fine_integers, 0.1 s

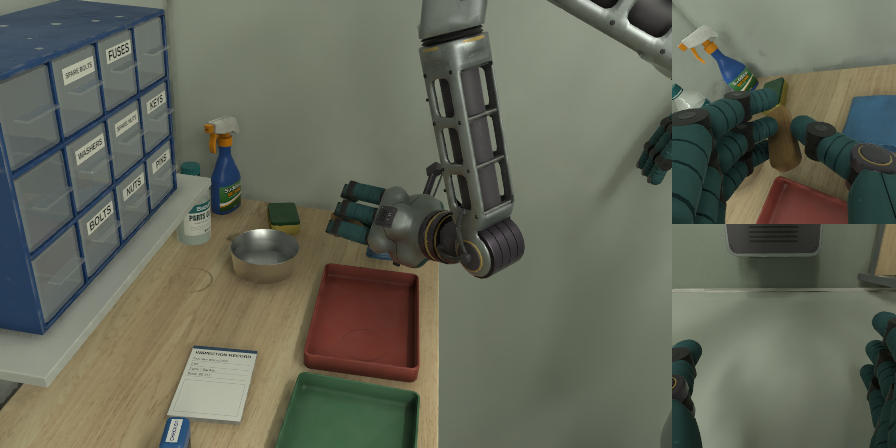R 449 59 240, 0 0 -100, 0 100 0, 202, tips 0 -119 232, 37 116 235, 0 116 235, -37 116 235. L 281 741 119, 71 61 -34, 42 -76 -49, 14, tips 0 23 232, 37 -20 233, 0 -20 234, -37 -24 235. Camera -722 666 669, 86 10 -49, 15 -99 7
44854,5869,23976,2,-31403,44,20170,0,-11904,23207,3685,11637,23472,0,11637,23472,-3685,11637,23472,28058,74084,11886,-21282,-1684,-12010,1433,0,2294,23206,3685,-1950,23346,0,-1968,23375,-3685,-2407,23450

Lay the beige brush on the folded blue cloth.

44838,5849,23979,4,-31406,17,20170,0,-11900,23209,3685,11633,23473,0,11633,23473,-3685,11633,23473,32240,70364,10797,-21312,-1611,-12155,1235,0,1998,23106,3685,-1961,23341,0,-2071,23374,-3685,-1907,23250
